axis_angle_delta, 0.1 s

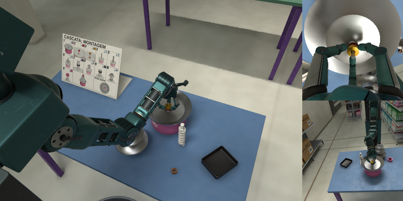R 589 -108 851, -1 0 -100, -97 -24 1, 34, tips 0 -25 151, 22 12 152, -22 13 152. Camera -120 -413 1781, 57 32 -75, 42 -91 -7

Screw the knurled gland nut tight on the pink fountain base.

position: 0.1 -0.1 0.1; rotation: 0.00 0.00 1.00 26.6; gripper: 4.2; thumb: 0.0 -0.3 0.1; index: 0.5 0.3 0.0; middle: -0.3 0.1 0.0
